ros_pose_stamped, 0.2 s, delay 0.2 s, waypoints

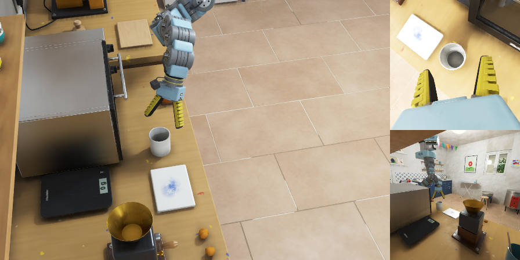R 641 -287 103, 40 -34 -85, -65 -76 0, 92. Base. Camera 1800 -408 1245, -69 14 -71, 20 98 -1
pose: {position: {x: 0.6407, y: -0.2873, z: 0.1028}, orientation: {x: 0.902, y: -0.333, z: 0.258, w: 0.096}}
gripper: {position: 0.0919}
base: {forward: 0.0000, left: 0.0000, turn_left: 0.000}

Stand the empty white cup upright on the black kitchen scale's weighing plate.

pose: {position: {x: 0.6577, y: -0.2953, z: 0.0798}, orientation: {x: 0.902, y: -0.334, z: 0.257, w: 0.095}}
